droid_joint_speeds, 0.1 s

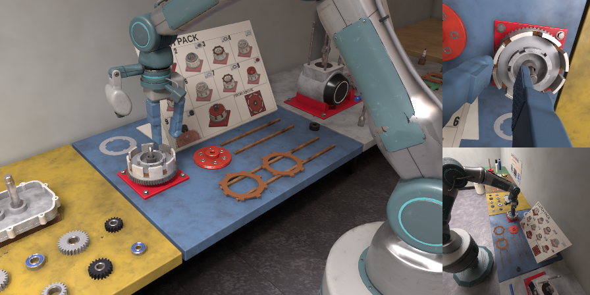R joints -9 31 91 2 58 23, 609 97 110, 0 2 -100, 26 96 2, 28. Torso joints 45. Base. Camera -58 589 584, 59 -62 -52, -72 -69 1

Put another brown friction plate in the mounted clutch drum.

[0.20, -0.28, 0.34, 0.05, -0.08, -0.27, 0.72, 0.000, 0.000, 0.000, 0.00]
